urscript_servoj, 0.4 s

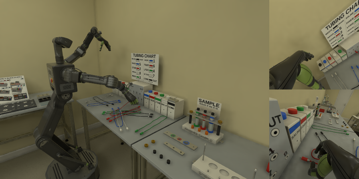R joints 79 44 -104 88 41 -87 158, 573 -359 896, 44 -3 -90, -7 -100 0, 17, tips 17 25 106, 17 69 108, 6 44 74, -10 40 66, -21 39 60. L joints 118 16 -57 66 68 -114 43, 518 104 1407, 0 0 -100, -100 0 0, 96, tips 15 12 123, 21 -106 124, 4 -106 125, -13 -107 122, -28 -104 102. Torso joints 472. Base. Camera -271 -1408 1445, 59 75 -28, 78 -62 -1
servoj([1.3714, 0.7756, -1.8077, 1.5304, 0.7139, -1.5191, 2.7552]) # right
rq_move(210) # right
set_thumb([0.017, 0.025, 0.106]) # right
set_index([0.017, 0.069, 0.108]) # right
set_middle([0.006, 0.044, 0.074]) # right
set_ring([-0.010, 0.040, 0.066]) # right
set_little([-0.021, 0.039, 0.060]) # right
servoj([2.0677, 0.2782, -0.9912, 1.1453, 1.1901, -1.9862, 0.7440]) # left
rq_move(0) # left
set_thumb([0.015, 0.012, 0.123]) # left
set_index([0.021, -0.106, 0.124]) # left
set_middle([0.004, -0.106, 0.125]) # left
set_ring([-0.013, -0.107, 0.122]) # left
set_little([-0.028, -0.104, 0.102]) # left
set_torso([0.472])
set_base([0.000, 0.000, 0.0000])

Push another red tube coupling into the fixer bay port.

servoj([1.3599, 0.7659, -1.8068, 1.5064, 0.7088, -1.5043, 2.7544]) # right
rq_move(209) # right
servoj([2.0679, 0.2786, -0.9908, 1.1469, 1.1906, -1.9871, 0.7450]) # left
set_base([0.000, 0.000, -0.0002])
